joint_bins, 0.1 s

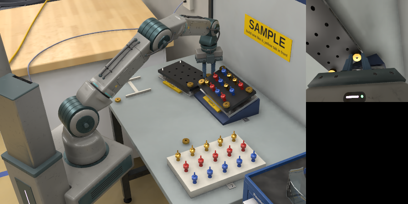R joints 22 53 22 62 -19 68 -43, 705 -127 861, 0 0 -100, 67 -74 0, 24. Torso joints 434. Base. Camera -667 -939 1782, 64 53 -55, 60 -80 -7

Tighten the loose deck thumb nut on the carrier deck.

124 127 118 128 137 127 168 0 128 128 128 128
